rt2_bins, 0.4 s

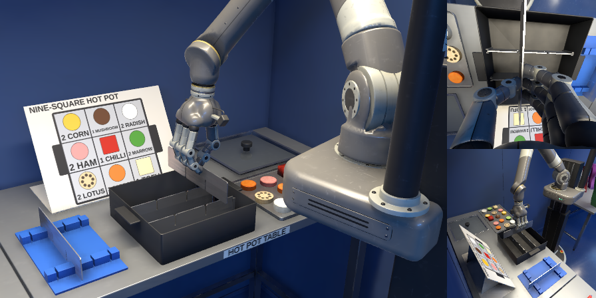R 545 -16 169, 2 10 -99, 21 97 10, 0, tips 0 -11 176, 30 9 178, 0 9 178, -30 10 178. Base. Camera -329 878 725, 61 -70 -38, -75 -67 3

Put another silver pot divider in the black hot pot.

0 129 125 119 124 115 126 255 128 128 128 128 128 128 128 128 128 128 128 128 128 128 128
